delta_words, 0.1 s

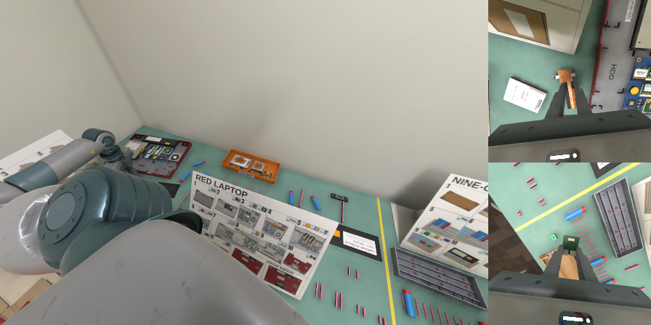R 542 565 -76, 0 100 0, 85 0 53, 32. L -510 635 440, 0 100 0, 0 0 100, 22. Base. Head 40 49. Camera 658, 0 75 66, 100 0 0

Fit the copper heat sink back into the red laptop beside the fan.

R right 0 tipaway 0 close 31 L down 1 close 22 B500500500
